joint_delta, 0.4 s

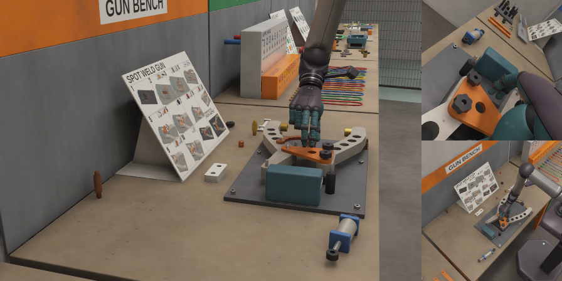R joints -18 66 -14 103 -87 -58 17, 433 191 95, -1 17 -99, 0 99 17, 78, tips 27 0 124, 24 92 125, 7 93 125, -10 40 66, -21 39 60. Torso joints 906. Base. Camera 294 1368 487, 31 -90 -32, -95 -32 -1

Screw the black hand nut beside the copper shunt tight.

R533505478494471474485497t483502500i499500500m500500500r500501500l500500500 B500500500
